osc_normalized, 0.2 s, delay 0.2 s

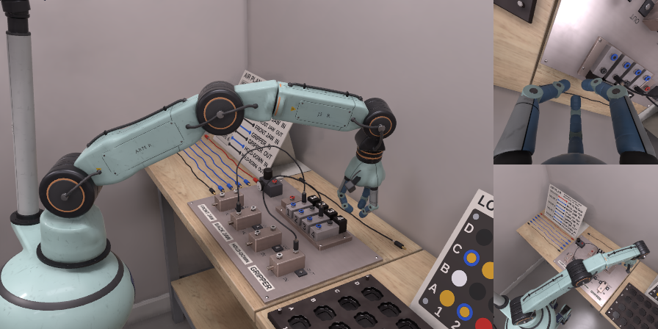R 556 -330 119, 3 13 -99, 19 97 13, 22, tips 0 -19 147, 16 9 147, -16 9 147. Camera -279 -1015 755, 53 73 -44, 81 -59 -2

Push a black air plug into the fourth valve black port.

[0.062, -0.054, -0.029, -0.207, 0.030, 0.043, 0.69, 0.000, 0.000, 0.000, 0.000, 0.000, 0.000, 0.000, 0.000, 0.000]
